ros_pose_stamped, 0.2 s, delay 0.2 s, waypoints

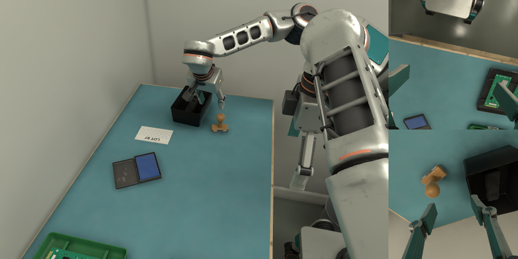R 649 -278 119, -10 -44 -89, 97 -22 0, 64. L 411 83 259, 0 0 -100, 0 100 0, 144. Camera 531 525 702, 17 -73 -66, -98 -22 0
right_pose: {position: {x: 0.6487, y: -0.2776, z: 0.1195}, orientation: {x: 0.762, y: 0.606, z: -0.178, w: 0.144}}
right_gripper: {position: 0.0644}
left_pose: {position: {x: 0.4106, y: 0.0830, z: 0.2585}, orientation: {x: 0.001, y: -1.000, z: 0.001, w: 0.001}}
left_gripper: {position: 0.1440}

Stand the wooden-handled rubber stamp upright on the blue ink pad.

right_pose: {position: {x: 0.6168, y: -0.2540, z: 0.1195}, orientation: {x: 0.764, y: 0.592, z: -0.202, w: 0.155}}
right_gripper: {position: 0.0652}
left_pose: {position: {x: 0.4105, y: 0.0831, z: 0.2586}, orientation: {x: 0.001, y: -1.000, z: 0.001, w: 0.001}}
